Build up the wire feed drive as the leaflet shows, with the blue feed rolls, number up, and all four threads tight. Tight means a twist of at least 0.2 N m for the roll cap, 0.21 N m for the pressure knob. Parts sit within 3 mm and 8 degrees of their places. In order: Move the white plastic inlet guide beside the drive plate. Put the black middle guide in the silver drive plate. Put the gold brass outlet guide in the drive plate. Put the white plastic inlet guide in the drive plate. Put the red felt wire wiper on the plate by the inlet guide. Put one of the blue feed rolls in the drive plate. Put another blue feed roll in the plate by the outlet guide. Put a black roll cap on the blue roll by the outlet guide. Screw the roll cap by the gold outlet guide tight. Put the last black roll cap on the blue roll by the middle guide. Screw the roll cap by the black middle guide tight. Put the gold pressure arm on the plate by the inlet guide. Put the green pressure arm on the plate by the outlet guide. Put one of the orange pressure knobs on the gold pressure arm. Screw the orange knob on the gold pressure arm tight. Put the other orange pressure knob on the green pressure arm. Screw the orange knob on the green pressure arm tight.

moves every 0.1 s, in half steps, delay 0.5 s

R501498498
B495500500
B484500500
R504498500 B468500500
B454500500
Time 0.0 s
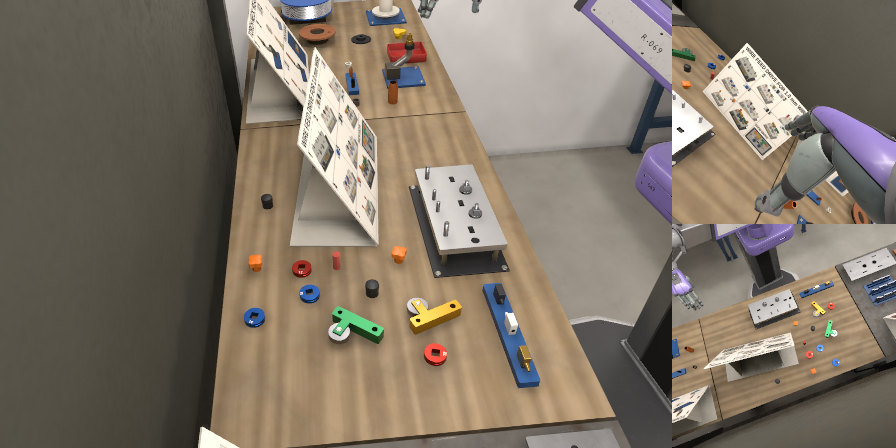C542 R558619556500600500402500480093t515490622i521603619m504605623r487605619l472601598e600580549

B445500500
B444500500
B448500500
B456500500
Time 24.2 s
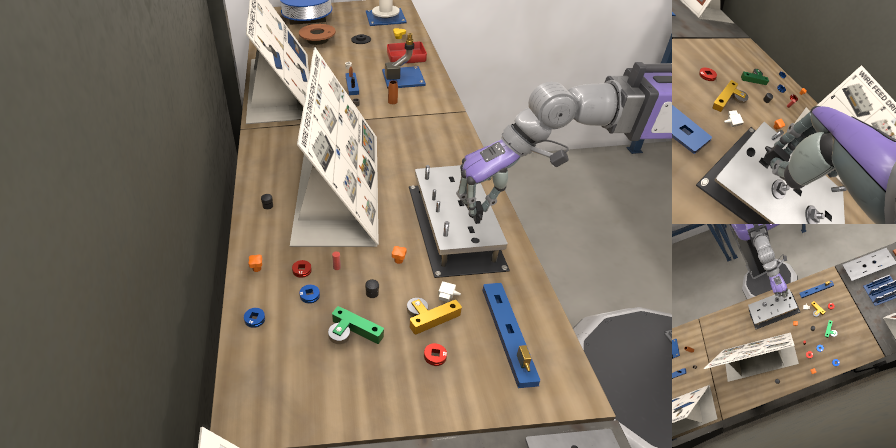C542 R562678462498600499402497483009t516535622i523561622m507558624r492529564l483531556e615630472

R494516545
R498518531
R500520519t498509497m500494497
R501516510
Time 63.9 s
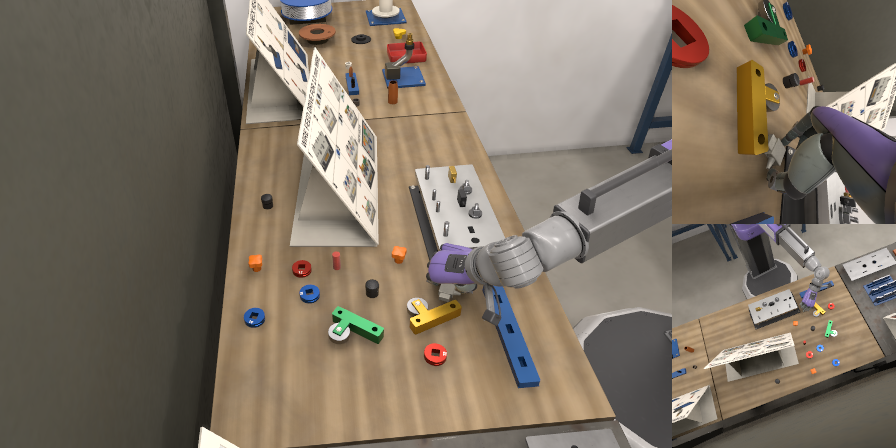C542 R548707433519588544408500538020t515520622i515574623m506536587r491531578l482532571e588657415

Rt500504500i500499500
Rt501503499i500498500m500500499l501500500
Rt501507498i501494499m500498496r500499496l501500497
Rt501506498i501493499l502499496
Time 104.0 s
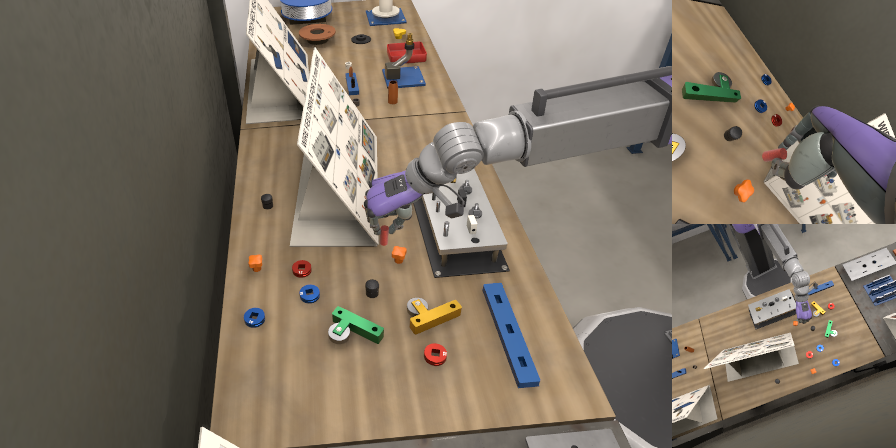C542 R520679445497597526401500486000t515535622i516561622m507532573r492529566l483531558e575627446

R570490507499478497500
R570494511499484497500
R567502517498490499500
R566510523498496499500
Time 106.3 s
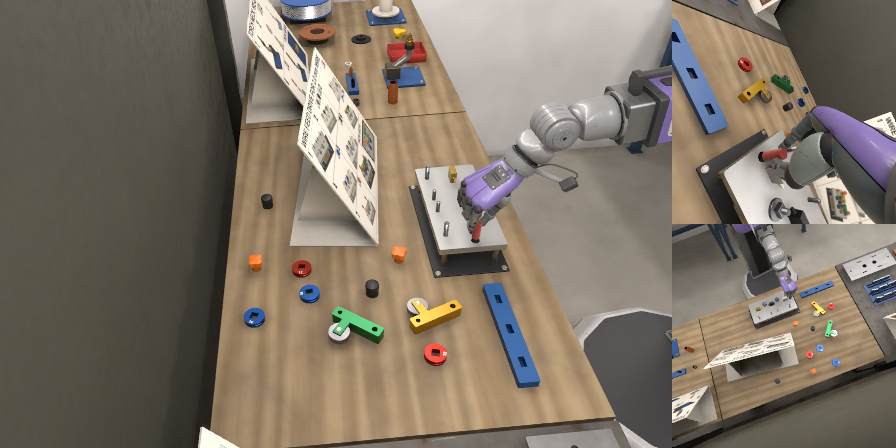C542 R562683452492597522411503455000t515535622i516561622m507532573r492529566l483531558e614631460

R501500503
R501498503498500499500
hold
hold
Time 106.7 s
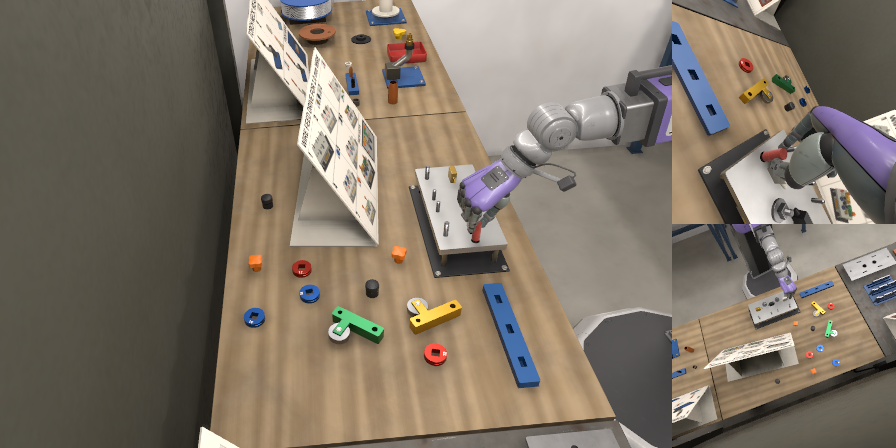C542 R562684452493598520411503455000t515535622i516561622m507533573r492529566l483531558e613631461

hold
hold
R500500500
hold
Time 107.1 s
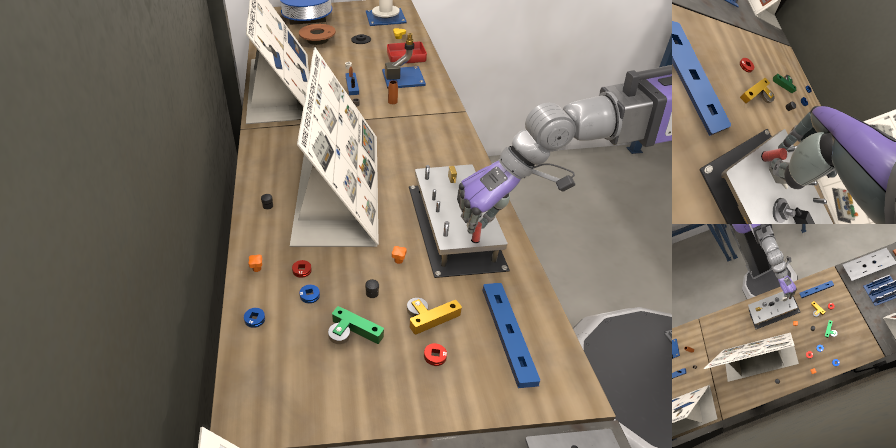C542 R562685452494598519411504455000t515535622i516561622m507533573r492529566l483531558e613631462

R500502500
hold
R502502501
R502502501
R502502501
R502502501
R501502503
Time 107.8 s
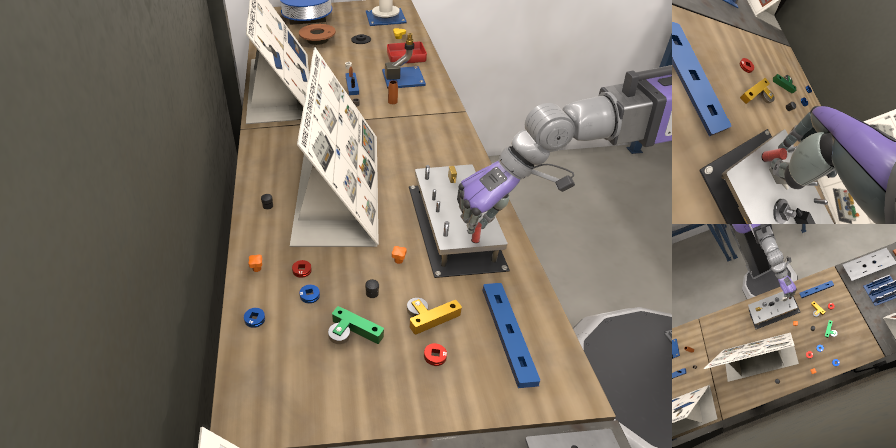C542 R562685452494598519411504455000t515535622i516561622m507533573r492529566l483531558e613632461

R501504503
R502504501
R502504501
R502502501
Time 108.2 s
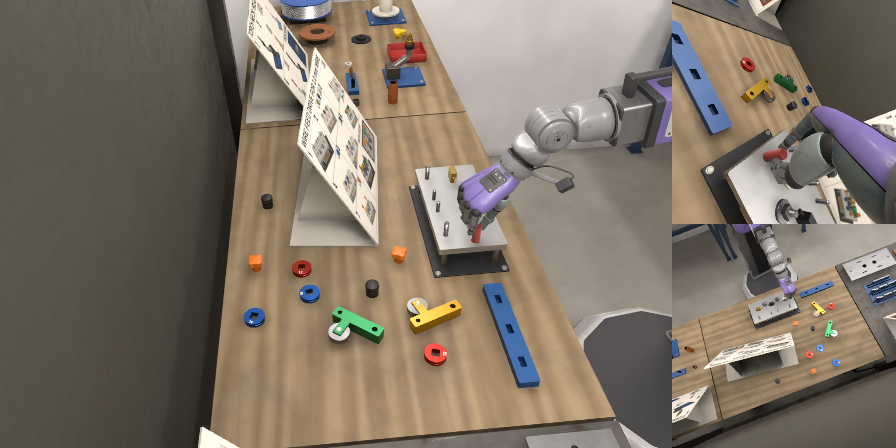C542 R562686452494598519411504455000t515535622i516561622m507533573r492529566l483531558e613632461

R502502501
R502502501
R501504503
R501504503
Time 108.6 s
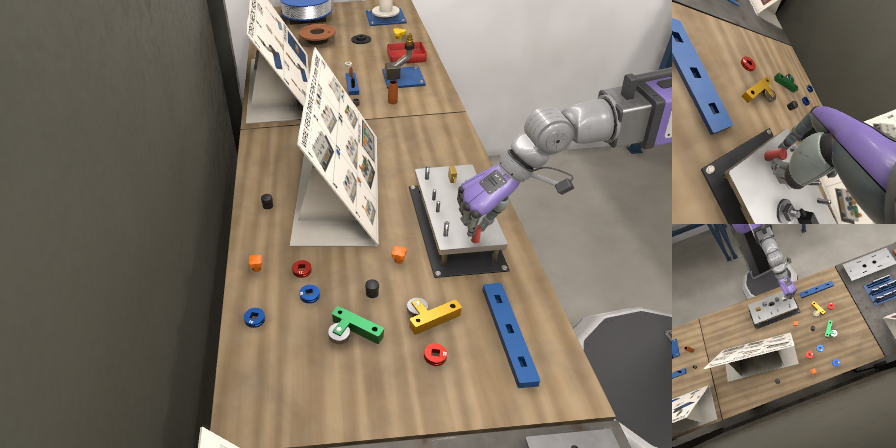C542 R562687452494598519411504455000t515535622i516561622m507533573r492529566l483531558e613633461

R502504501
R500504500
R500504500
R502504501
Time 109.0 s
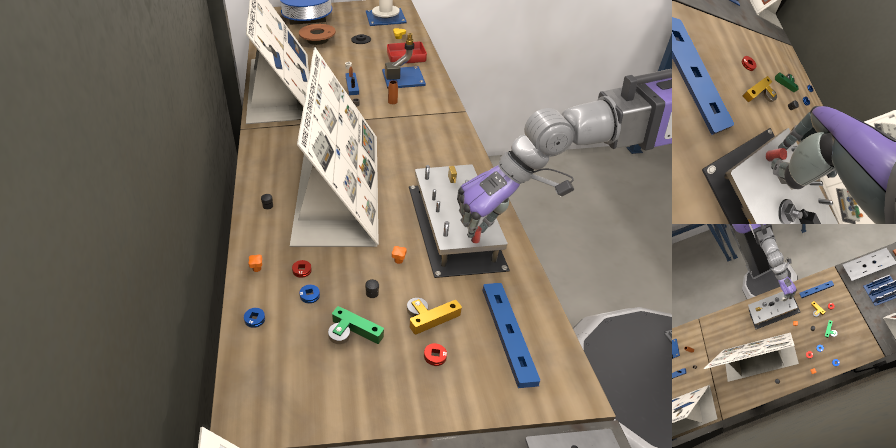C542 R562688452494598519411504455000t515535622i516561622m507533573r492529566l483531558e613634462

hold
R502498501
hold
Rt502506498
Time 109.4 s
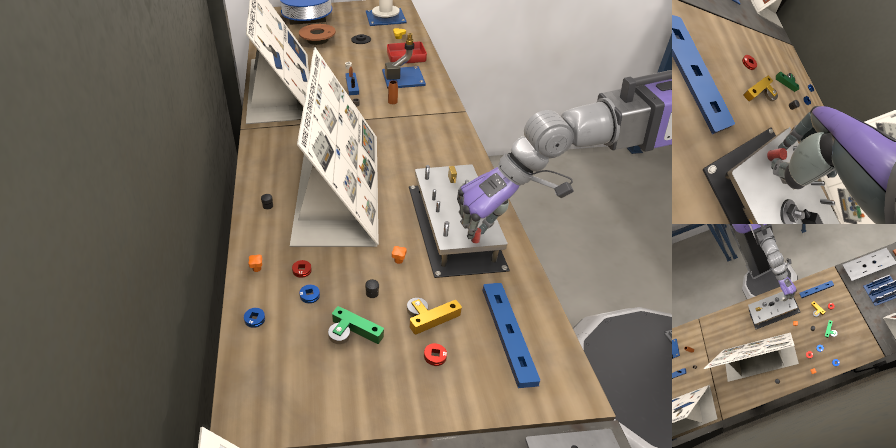C542 R562689452494598519411504455000t515535622i516561622m507533573r492529566l483531558e613635461

hold
hold
hold
Ri501494499
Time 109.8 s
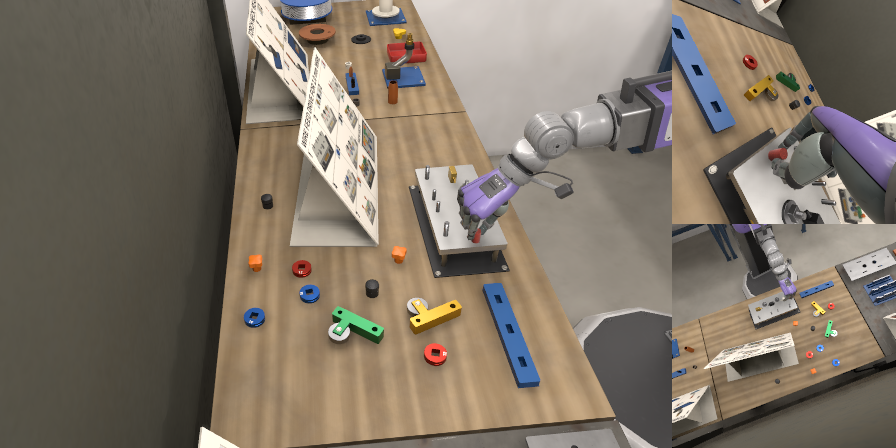C542 R562689452494598519411504455000t515535622i516561622m507533573r492529566l483531558e613634461

Rt500502499i500498499r500500499
Rt500499500i500500499r500500499l500500499
Ri500501500r499500500l500500499
Rt500499500r499500500l500500501
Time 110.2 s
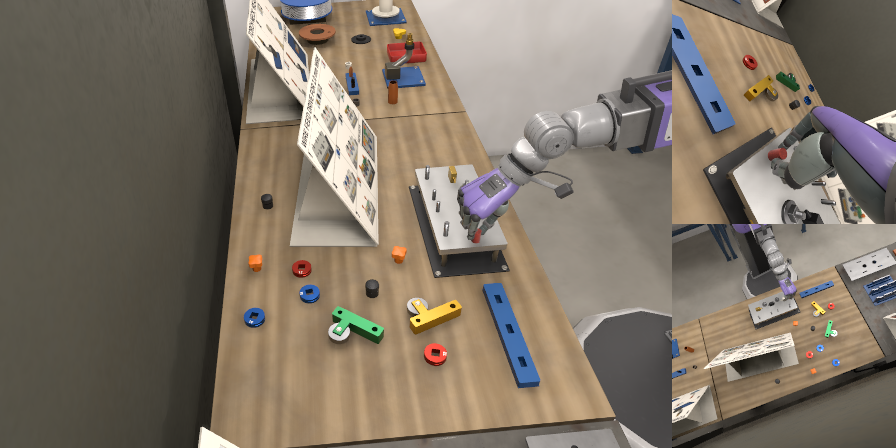C542 R562689452494598519411504455000t515535622i516561622m507533573r492529566l483531558e613634461

Rt500499500i500501500r500500501l500500501
Rt500498500i500502500r501500500
Rt500497500
Rt500496500i499504501m500501503r500500503l500500502
Rt500495500i499504501r499500505
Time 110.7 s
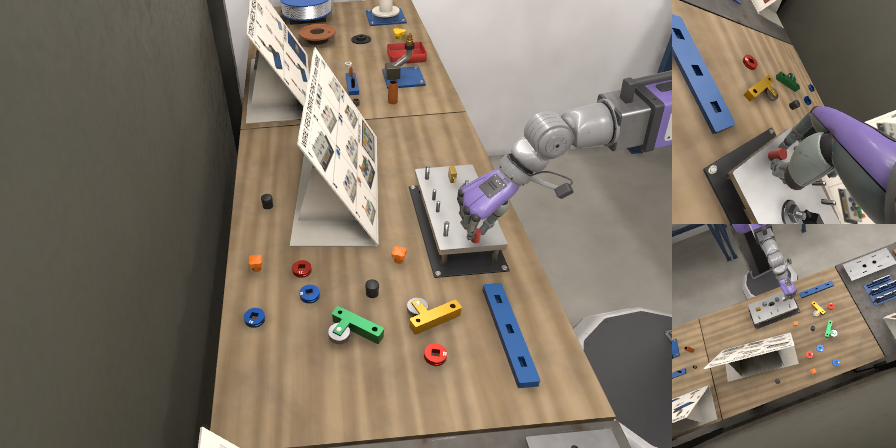C542 R562689452494598519411504455000t515534622i516563622m507532573r492529566l483531557e613635461

Rt500496500m500502510r499502508l500501509
Rr499502507l500501509
Rm500502505r500502505l500501508
Rm500501503r500501503l500501502
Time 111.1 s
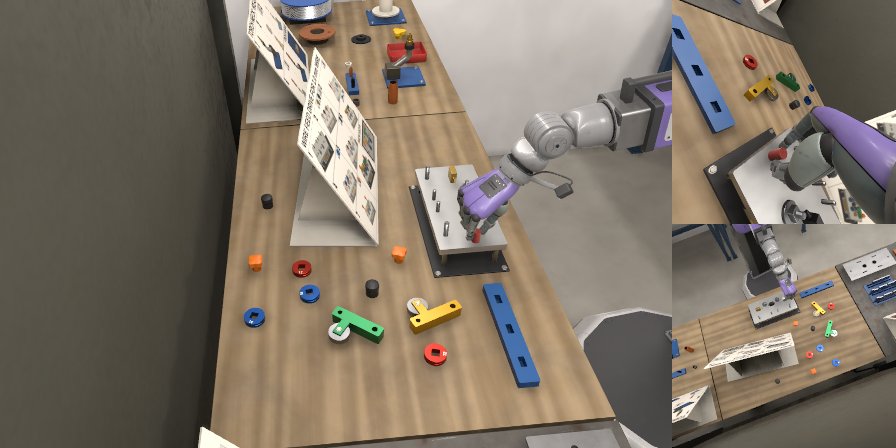C542 R562689452494598519411504455002t515531622i516565622m507532573r493529566l482531558e613635461

R502496501m499502504l500501502
R502490501l500501502
R502480501i500501500
R501468503498502499500m500500501
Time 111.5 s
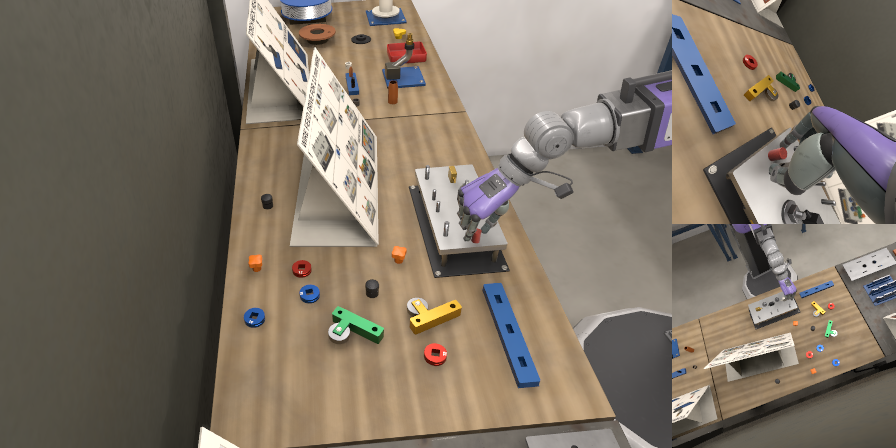C542 R562689452494598519411504455009t515527622i515568623m507534582r491530576l482531567e613635461

R500460507494506499500l500500501
R497456517485514498500
R496460523479518497500t500498500i500502500
R496466523477520496500t500494500i500505500
